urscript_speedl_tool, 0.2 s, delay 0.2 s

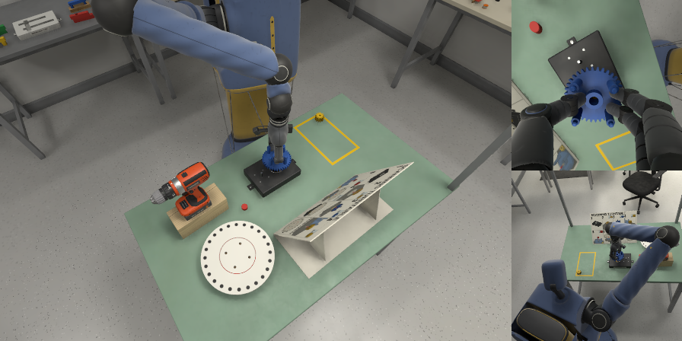R 49 882 660, -1 100 0, -6 0 100, 36, tips 0 -29 176, 15 31 177, -15 28 177. Base. Camera 1853, -3 83 55, 100 3 0

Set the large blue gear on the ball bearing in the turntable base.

speedl(in_tool([-0.004, 0.000, 0.043, 0.00, 0.00, 0.00]), a=5)
rq_move(220)
set_thumb([0.000, 0.000, 0.000])
set_index([0.000, 0.000, 0.000])
set_middle([0.000, 0.000, 0.000])
set_base([0.000, 0.000, 0.00])
